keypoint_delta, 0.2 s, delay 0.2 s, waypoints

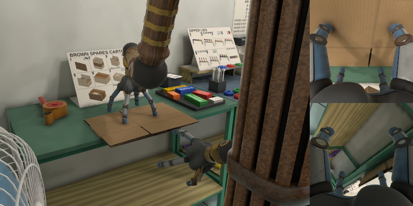R 123 587 988, -46 50 73, -27 -86 43, 195, tips 0 -110 179, 110 0 179, 0 109 179, -110 0 179. L -106 466 1201, -2 100 4, -19 3 -98, 195, tips 0 111 178, 113 -1 177, 0 -110 179, -109 0 179. Base. Camera 1296, 0 33 94, 100 -1 0

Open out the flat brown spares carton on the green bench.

R498485506498499501495497496t500500500i500500500m500500500r500500500 L501505497494503505499497504t500499500i493502503m500501500r499500500 B501500500
